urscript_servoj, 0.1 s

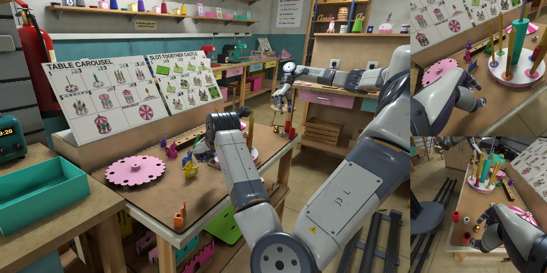R joints 62 58 -54 61 115 -99 -62, 517 -408 116, -35 13 -93, 31 95 2, 26, tips 15 18 124, 15 75 126, 6 43 74, -10 40 66, -22 39 59. L joints 20 43 -18 120 54 -75 34, 504 188 87, -6 -36 -93, -98 18 0, 11, tips 15 -28 125, 15 -65 126, 6 -43 74, -10 -40 66, -22 -39 59. Torso joints 655. Base. Camera 106 754 471, 57 -72 -39, -78 -62 0
servoj([1.0856, 1.0146, -0.9362, 1.0644, 2.0027, -1.7354, -1.0824]) # right
rq_move(186) # right
set_thumb([0.015, 0.018, 0.124]) # right
set_index([0.015, 0.075, 0.126]) # right
set_middle([0.006, 0.043, 0.074]) # right
set_ring([-0.010, 0.040, 0.066]) # right
set_little([-0.022, 0.039, 0.059]) # right
servoj([0.3560, 0.7537, -0.3097, 2.0959, 0.9340, -1.3117, 0.5905]) # left
rq_move(226) # left
set_thumb([0.015, -0.028, 0.125]) # left
set_index([0.015, -0.065, 0.126]) # left
set_middle([0.006, -0.043, 0.074]) # left
set_ring([-0.010, -0.040, 0.066]) # left
set_little([-0.022, -0.039, 0.059]) # left
set_torso([0.655])
set_base([0.000, 0.000, 0.0000])

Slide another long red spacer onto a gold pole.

servoj([1.0863, 0.9956, -0.9484, 1.0351, 1.9750, -1.7591, -1.1285]) # right
set_index([0.015, 0.076, 0.125]) # right
set_middle([0.006, 0.044, 0.074]) # right
set_little([-0.021, 0.039, 0.059]) # right
servoj([0.3553, 0.7541, -0.3088, 2.0958, 0.9353, -1.3109, 0.5899]) # left
rq_move(227) # left
set_middle([0.006, -0.043, 0.075]) # left
set_little([-0.021, -0.039, 0.059]) # left
set_base([0.000, 0.000, 0.0002])
